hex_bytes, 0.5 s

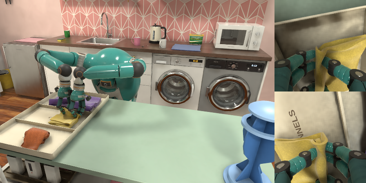R -403 575 997, -6 98 -20, 48 20 85, 6, tips 0 -12 143, 12 11 146, -12 13 146. L -333 573 960, -16 97 -17, -47 -23 -85, 6, tips 0 9 143, 12 -14 146, -12 -13 146. Base. Camera 1408, 0 41 91, 100 -1 0

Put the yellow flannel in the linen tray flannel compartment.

8008537BD5017F37FDBEC80069A86580092684680092A84B7FD7B07C4B24803808BF480095986C8006E78458006E1846800800800
